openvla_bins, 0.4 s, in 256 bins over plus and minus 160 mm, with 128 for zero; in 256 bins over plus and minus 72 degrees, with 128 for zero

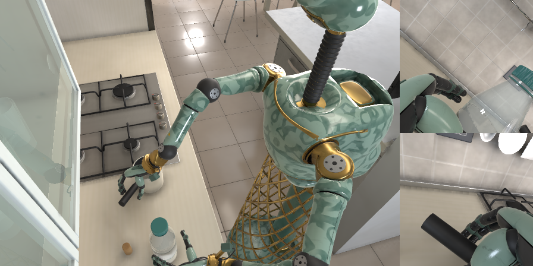R -218 193 913, -16 92 35, -94 -25 22, 44, tips 13 12 105, 18 69 106, 3 69 105. L -85 312 791, -68 -55 50, 74 -53 42, 81, tips 13 11 103, 18 -88 104, 3 -89 106. Camera 910, 0 -66 -75

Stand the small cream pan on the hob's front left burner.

159 131 127 150 118 109 154 128 125 128 128 129 128 128 129 128 154 128 85 128 128 128 255 128 127 129 128 128 128 128 128 128
